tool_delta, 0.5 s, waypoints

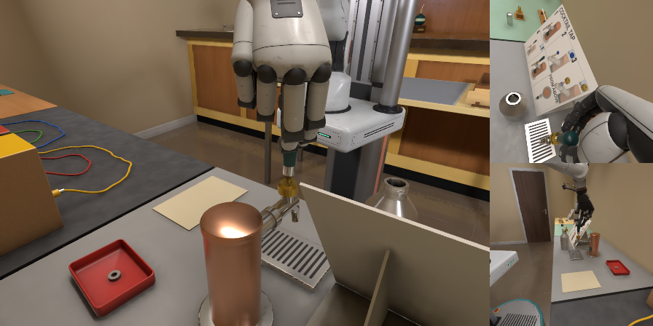R 64 154 416, 0 95 31, 5 31 -95, 21, tips 20 43 176, 34 84 178, 9 86 178, -14 58 82, -31 58 74. Base. Camera 415, -1 45 89, 100 2 0

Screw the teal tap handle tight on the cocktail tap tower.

R498499499499526587485t504535487i496482493m499483492r500501498l500500498 B500500500
